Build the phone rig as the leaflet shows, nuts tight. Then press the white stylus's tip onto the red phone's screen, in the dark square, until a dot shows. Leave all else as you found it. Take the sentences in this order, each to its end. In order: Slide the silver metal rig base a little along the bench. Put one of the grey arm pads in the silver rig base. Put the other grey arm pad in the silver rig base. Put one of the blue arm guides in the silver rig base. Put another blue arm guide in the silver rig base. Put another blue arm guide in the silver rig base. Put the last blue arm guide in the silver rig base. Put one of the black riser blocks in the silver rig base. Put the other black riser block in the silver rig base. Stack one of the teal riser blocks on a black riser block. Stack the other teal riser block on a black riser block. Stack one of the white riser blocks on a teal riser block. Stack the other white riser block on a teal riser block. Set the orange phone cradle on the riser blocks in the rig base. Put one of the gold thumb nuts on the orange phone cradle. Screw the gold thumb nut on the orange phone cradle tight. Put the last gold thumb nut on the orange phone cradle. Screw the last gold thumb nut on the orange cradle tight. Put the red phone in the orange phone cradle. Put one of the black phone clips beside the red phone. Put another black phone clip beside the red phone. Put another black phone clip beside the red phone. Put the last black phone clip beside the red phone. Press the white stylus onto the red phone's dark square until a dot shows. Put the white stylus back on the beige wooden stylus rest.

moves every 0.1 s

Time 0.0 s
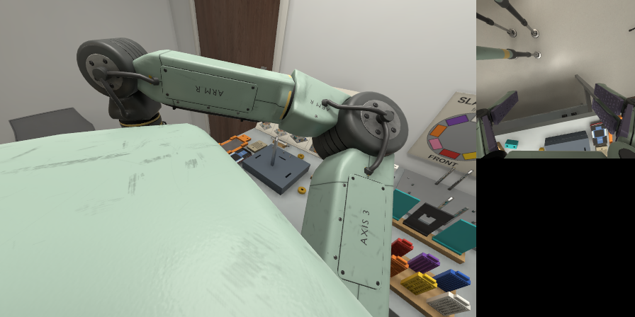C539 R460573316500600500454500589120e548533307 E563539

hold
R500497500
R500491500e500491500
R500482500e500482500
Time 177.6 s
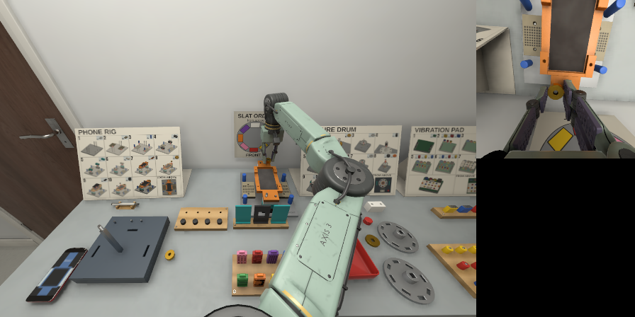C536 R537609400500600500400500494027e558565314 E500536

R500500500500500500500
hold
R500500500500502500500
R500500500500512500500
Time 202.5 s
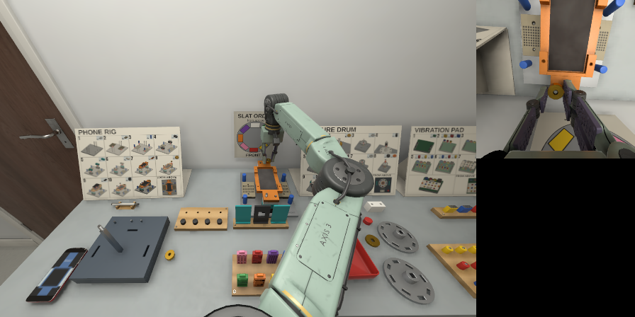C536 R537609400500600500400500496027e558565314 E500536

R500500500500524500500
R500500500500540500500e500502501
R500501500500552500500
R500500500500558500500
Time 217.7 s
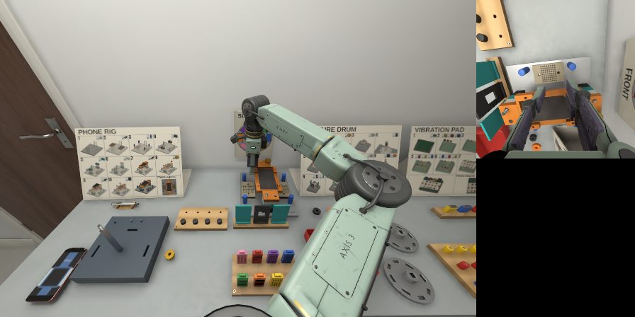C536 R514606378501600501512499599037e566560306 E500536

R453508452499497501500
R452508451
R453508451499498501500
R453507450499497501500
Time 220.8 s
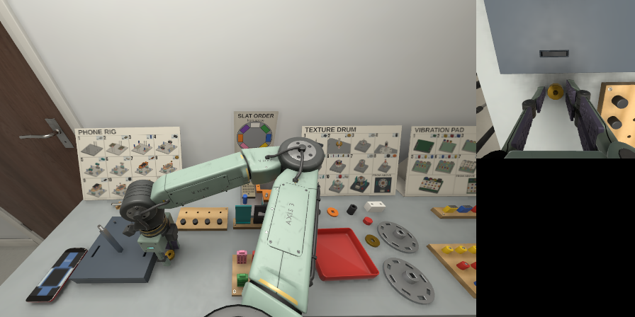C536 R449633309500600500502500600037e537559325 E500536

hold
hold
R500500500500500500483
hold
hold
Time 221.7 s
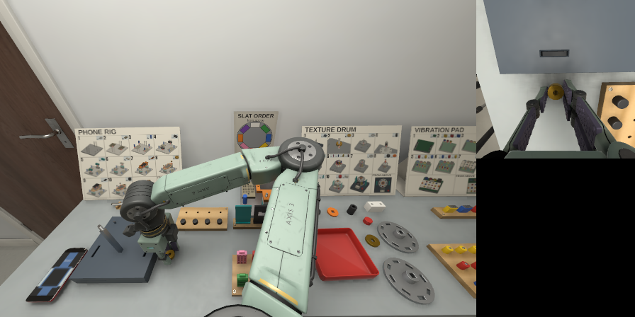C536 R449633309500600500502500600027e537559325 E500536

hold
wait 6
R500493500
R500482501500499500500
R505468503500496500500
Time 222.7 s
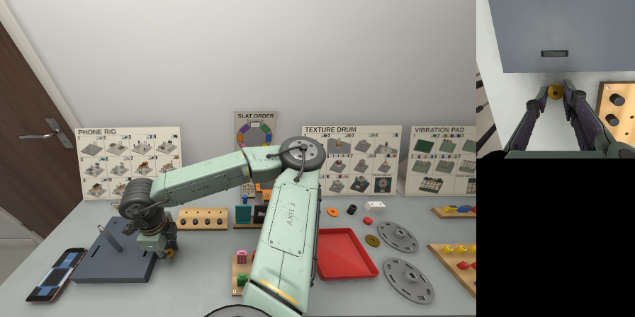C536 R449630309500600500501500600027e537557325 E500536

R513456507500491500500
R525454513500482500500
R539459521500472499500
R551469528499463499500
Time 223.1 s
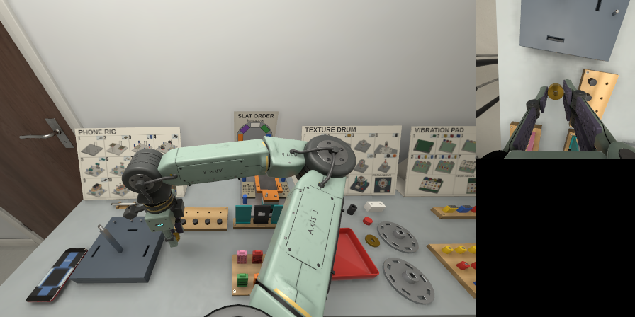C536 R458613315499600501478499597027e549554318 E500536

R556478532499459499500
R558485533500457499500e545517467
R559487533501456499500e538500461
R560486533501456499500e534489457
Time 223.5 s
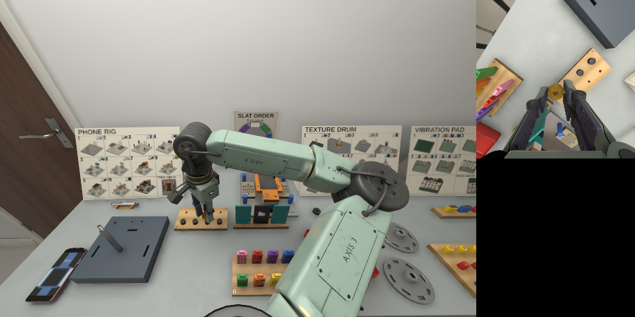C536 R481605327499600500427499568027e567561304 E500536

R559486533500456499500e528487459
R560487533500456499500e522488463
R559488532501457499500e517491468
R558488531501458499500e513492473
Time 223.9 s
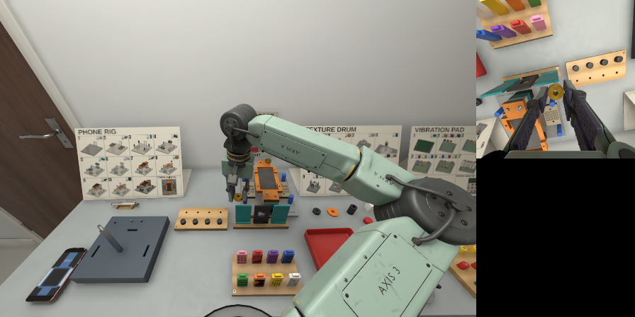C536 R505600341499600500401499514027e577557289 E500536

R554489529501461499500e509496481
R546492526501466499500e507503489
R537498520500473499500e505509496
R523506513500482499500e504511499
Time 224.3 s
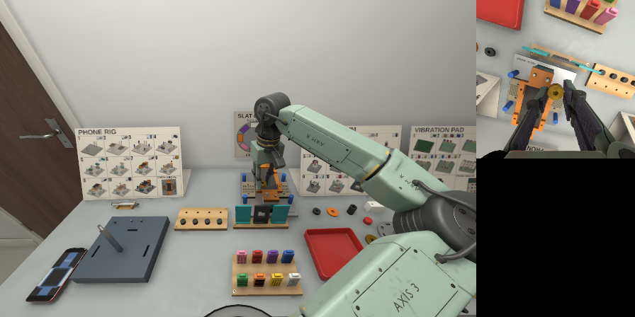C536 R524596351499600500406499466027e580558284 E500536

R510513507
R502513502
R499508500
hold
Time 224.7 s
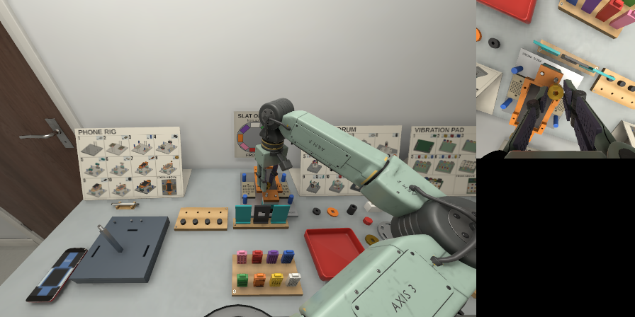C536 R527601352500600500409500460027e581561283 E500536

hold
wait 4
R501506497500497500500
R502513494500494500500
R503515494500495500500
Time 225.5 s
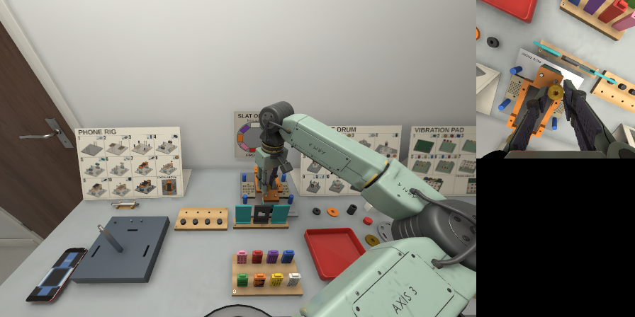C536 R527602352500600500410500457027e582563283 E500536

R502513496500497501500
R500511498
R500510500500501500500
R500506500500512500500
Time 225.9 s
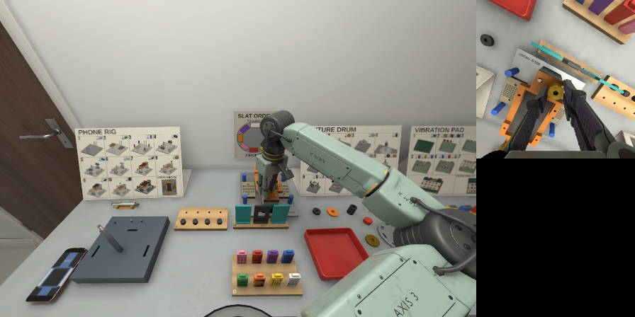C536 R528608350500600500411500454027e583566281 E500536

R500502500500526500500
R500501500500543500500
R500501500500554500500
R500500500500561500500
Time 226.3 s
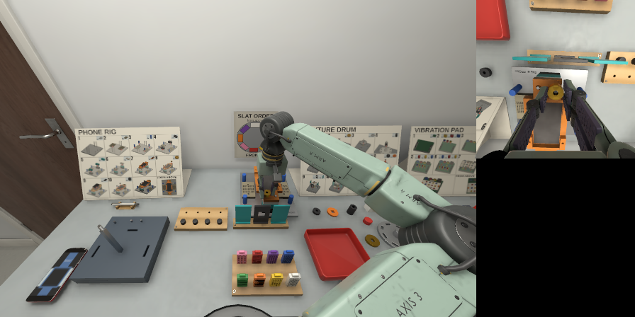C536 R528609351500600500400500507027e583562280 E500536

R500500500500562500500e497480494
R499500500500563500500
R499500500500562500500
R499500500500562500500
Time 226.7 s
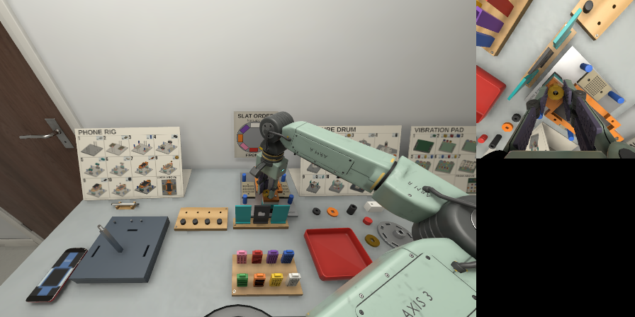C536 R528609350500600500443500582027e581554278 E500536

R499500500500562500500e498493498
R499500500500561500500
R499500500500561500500e500501501
R499500500500563500500e500499500
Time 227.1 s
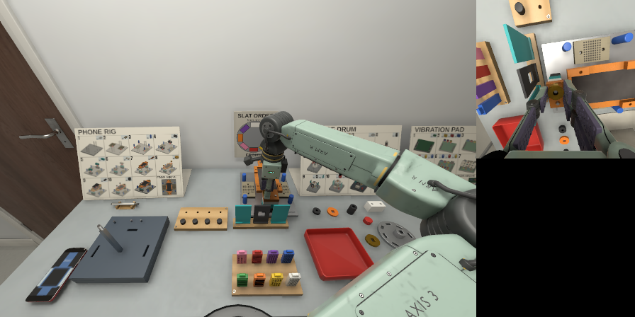C536 R528608350500600500526500597027e580550277 E500536

R499500500500563501500e502507502
R499500500500563500500
R499500501500564500500e500500500
R499499501500563500500e500500500
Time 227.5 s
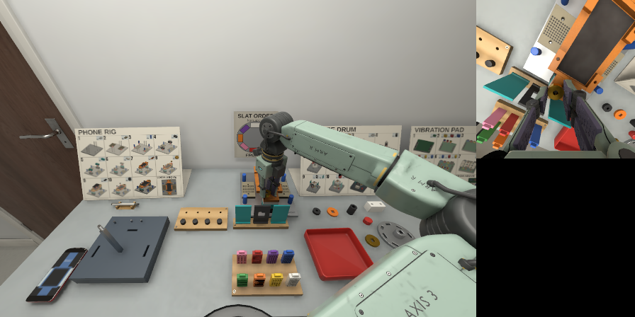C536 R528609350500600500591500541027e580550277 E500536

R499499501500563500500e502505501
R500499501500563500500e501501500
R500499501500561500500e499497499
R500499501500563500500e500499499
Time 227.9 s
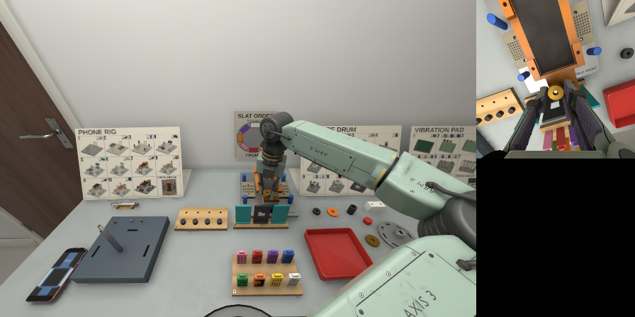C536 R528609350500600499590500456027e580551277 E500536

R500499501500563500500e500500500
R500499500500564500500e501503501
R500499500500564500500e499496499
R500499500500563500500e500500500
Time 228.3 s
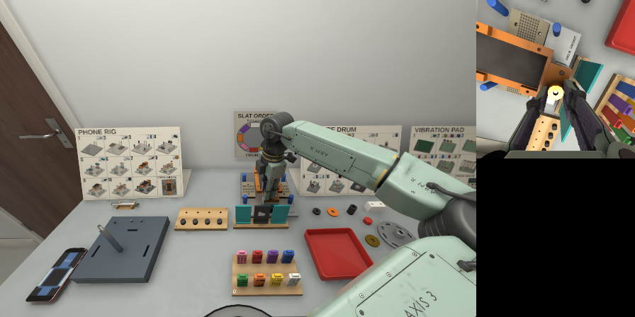C536 R528609350499600500522500402027e581551277 E500536

R500499500500561499500e499497500
R500499500500551500500
R500499500500536500500
R500498500500520500500
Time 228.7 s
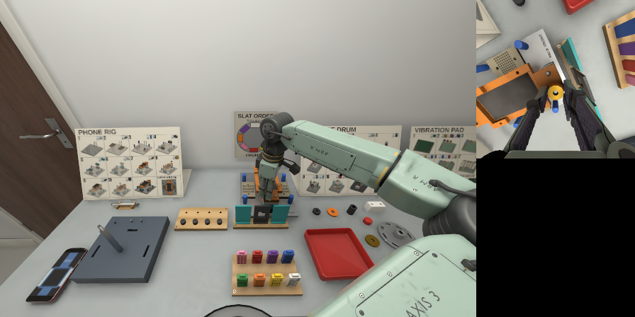C536 R528609350499600500457500410027e580549276 E500536

hold
hold
hold
R500499500500500500514
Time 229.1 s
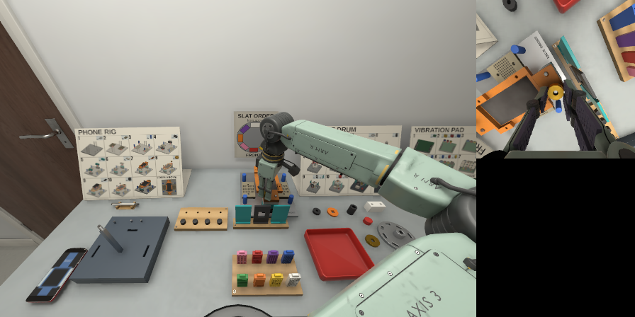C536 R528609350500600500447500415027e580548276 E500536

R500499500500500500510
hold
hold
R500500500500494500500
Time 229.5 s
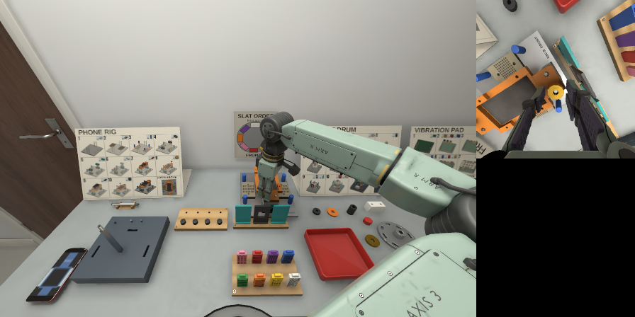C536 R528609350500600500447500415037e580548276 E500536

R500500500500482500500
R500500500500466500500
R500500500500450500500
R500500500500441500500e505521506
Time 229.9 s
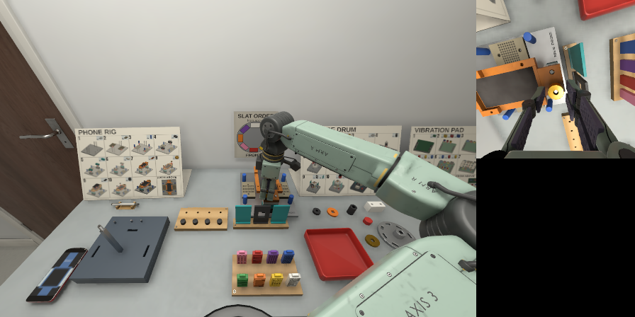C536 R528608350500600500487500401037e581552277 E500536

R500500500500438500500
R500500500500438499500
R500500500500438500500
R500500500500438500500
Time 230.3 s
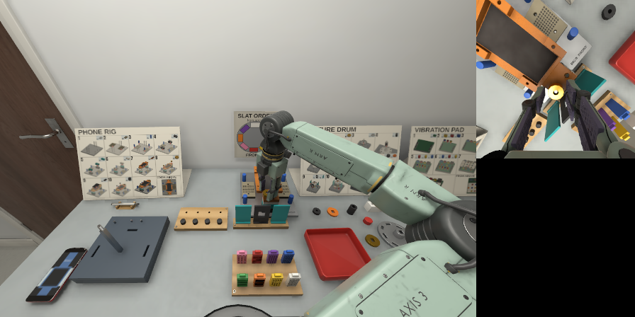C536 R528608350500600500568500427037e582560280 E500536

R500500500500437500500e501506502
R500500500500438500500
R500500500500438500500e500500500
R500501500500437500500e500497498
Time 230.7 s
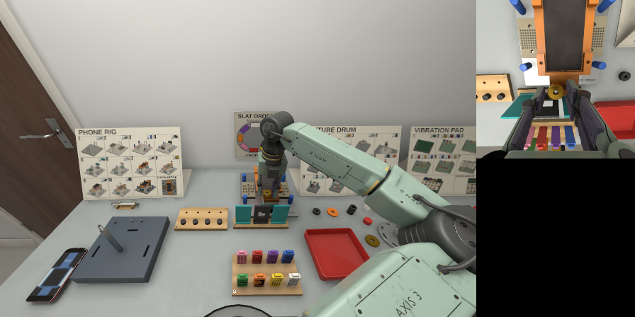C536 R528608351500600500600500508037e583562281 E500536

R500500500500438500500
R500500500500438500500e500498499
R500500500500438500500e500498499
R500500499500437500500e501501499
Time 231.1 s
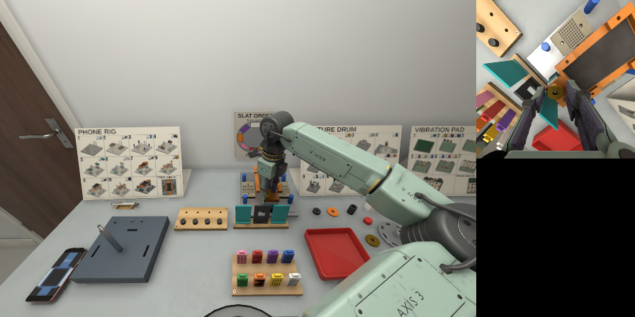C536 R528608350500600500557500582037e583561280 E500536

R499500500500437500500e500499500
R500500500500437500500
R500500500500437500500e500498499
R500500500500437500500e500498499
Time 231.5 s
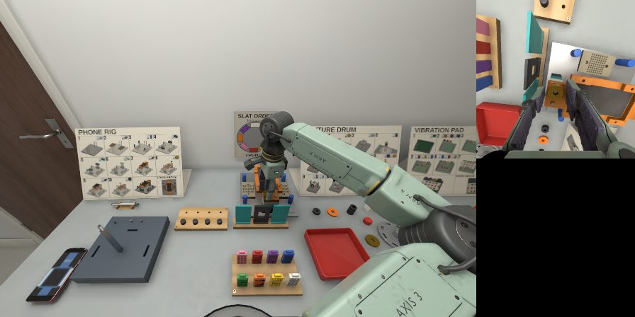C536 R527608350500600500473500596037e583562280 E500536

R500500500500438500500
R500500500500438500500e500500500
R500500500500437500500e500499499
R500500500500438500500
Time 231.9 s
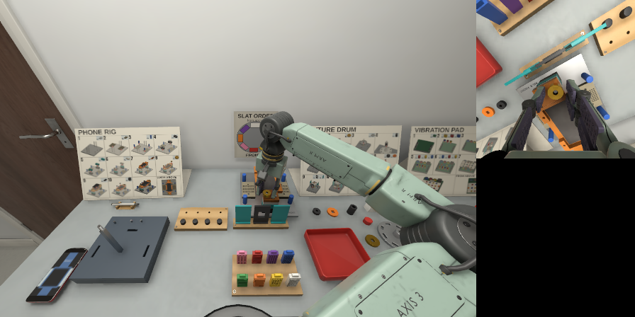C536 R528608350500600500408500540037e583562280 E500536

R499500500500438500500
R500501501500443500500
R500500500500456500500
R500500500500472500480
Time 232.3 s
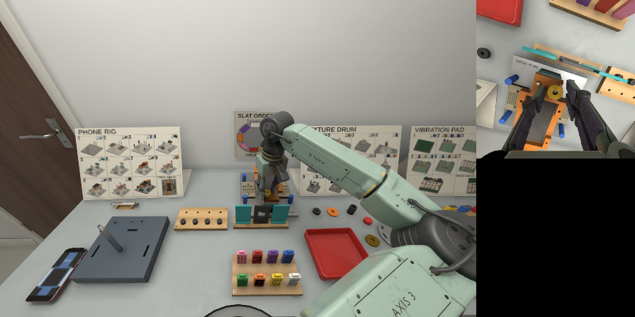C536 R528608350499600500407500464037e583568282 E500536

R500500500500487500500
hold
hold
hold
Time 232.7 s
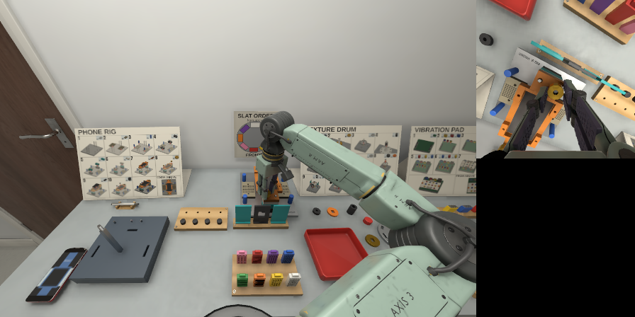C536 R528608350499600500412500453028e583569282 E500536

hold
hold
hold
R500500500500507500500
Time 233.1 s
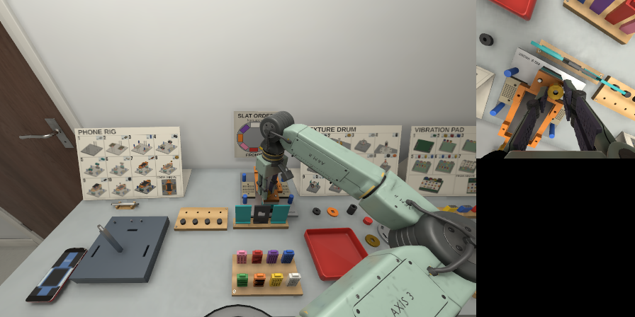C536 R528608350500600500411500454027e583568282 E500536

R500500500500519500500
R500500500500534500500e499484495
R500500500500549500500e497467490
R500500499500559500500
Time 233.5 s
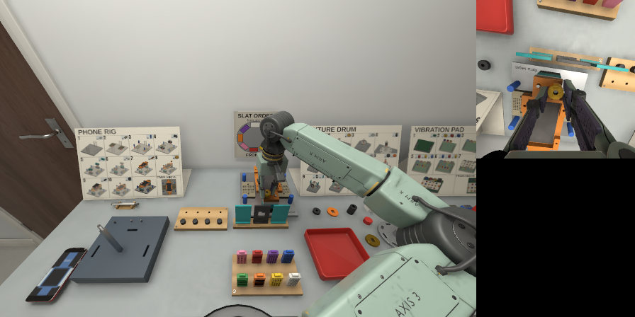C536 R528608350500600500401500486027e583562280 E500536

R500500499500562500500
R499500500499564500500e497486497
R499500500499563500500
R499499500500562500500
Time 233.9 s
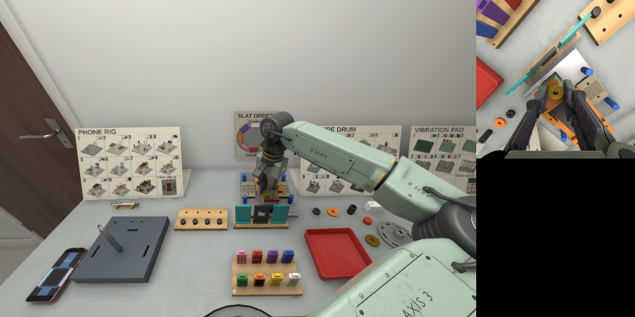C536 R528608351500600500426500567027e581554278 E500536

R499499500500563500500e496485496
R499499500500563500500e498496500
R499499500500563500500e500501501
R499500500500562500500e500502502
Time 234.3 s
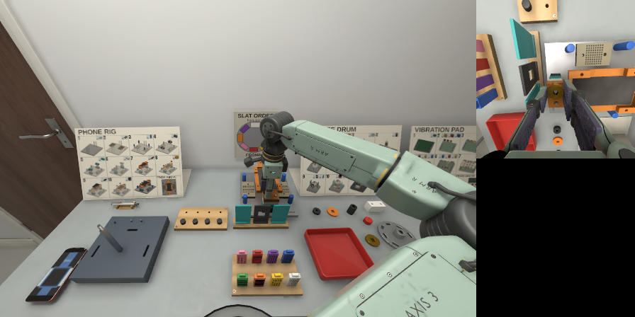C536 R528608350500600500516500599027e581551277 E500536

R499500500500561500500e500501501
R499500501500562500500e500503502
R499500501500563500500e500502502
R499500501500563500500e499497500
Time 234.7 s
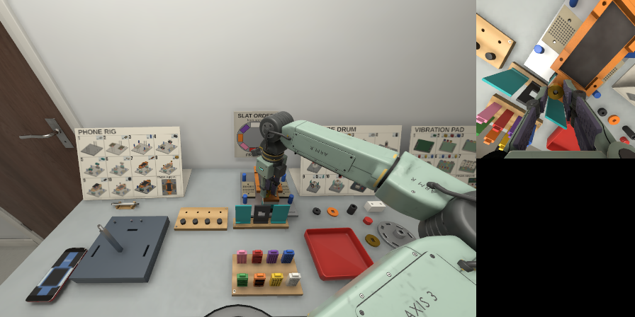C536 R528608350500600500586500551027e581551277 E500536

R499500501500563500500e500500501
R499500501500562500500e500500500
R500500501500563501500e501504501
R500500501500563500500e499496499
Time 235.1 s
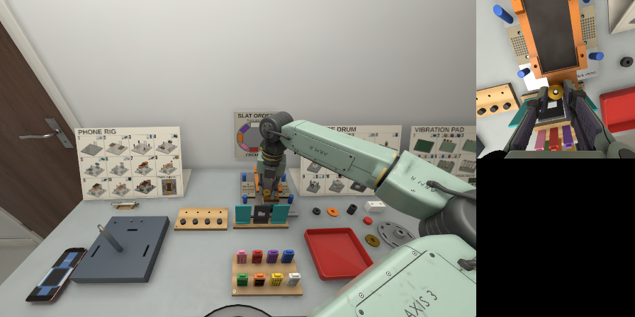C536 R528608350500600500594500466027e580551277 E500536

R500500501500564500500e501502501
R500500501501564500500e500499499
R500500501500563500500e501504501
R500500500500562500500e500499499
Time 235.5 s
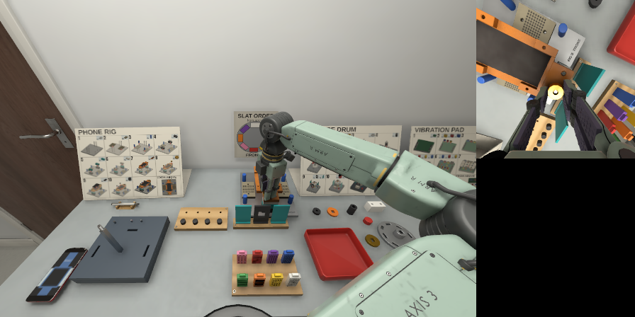C536 R528609350500600500532500405027e580551277 E500536

R500500500500563500500
R500500500500556500500e498492498
R500500500500545500500e501502500
R500500500500528500500
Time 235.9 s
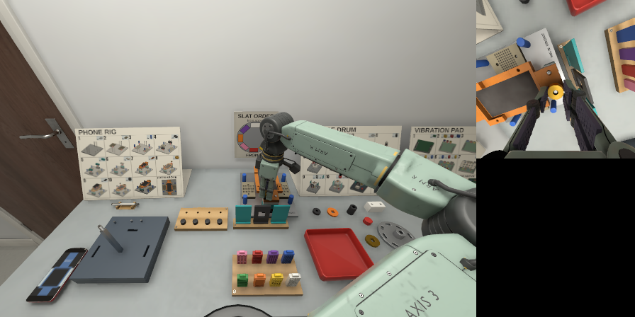C536 R528609350500600500457500410027e580550277 E500536

R500500500500513500500
hold
hold
R500500500500500500514
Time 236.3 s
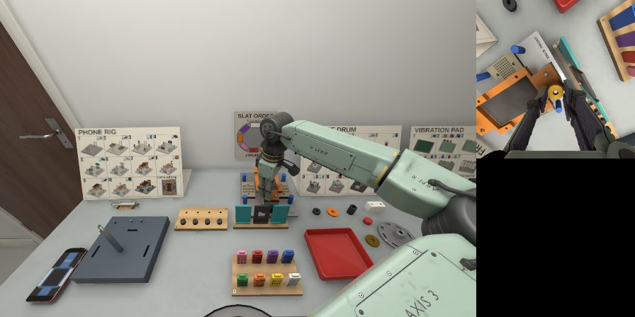C536 R528609350500600500447500415027e580549277 E500536

R500500500500500500510
hold
hold
R500499500500498500500
